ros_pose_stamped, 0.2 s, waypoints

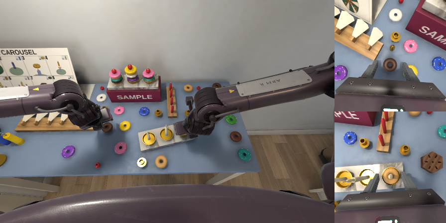R 416 -86 66, 42 10 -90, 22 -98 0, 62. L 456 276 69, 39 15 -91, 38 -93 0, 68. Base. Head -2 56. Camera 127 -2 628, 55 -2 -83, -4 -100 0
right_pose: {position: {x: 0.4157, y: -0.0865, z: 0.0660}, orientation: {x: -0.970, y: -0.107, z: -0.217, w: 0.025}}
right_gripper: {position: 0.0619}
left_pose: {position: {x: 0.4560, y: 0.2765, z: 0.0687}, orientation: {x: -0.958, y: -0.189, z: -0.210, w: 0.039}}
left_gripper: {position: 0.0683}
base: {forward: 0.0000, left: 0.0000, turn_left: 0.000}
head: {pan: -0.036, tilt: 0.979}

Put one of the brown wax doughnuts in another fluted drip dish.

right_pose: {position: {x: 0.4156, y: -0.0898, z: 0.0953}, orientation: {x: -0.970, y: -0.107, z: -0.217, w: 0.025}}
left_pose: {position: {x: 0.4559, y: 0.2765, z: 0.0688}, orientation: {x: -0.958, y: -0.189, z: -0.210, w: 0.039}}
base: {forward: 0.0000, left: 0.0001, turn_left: 0.000}
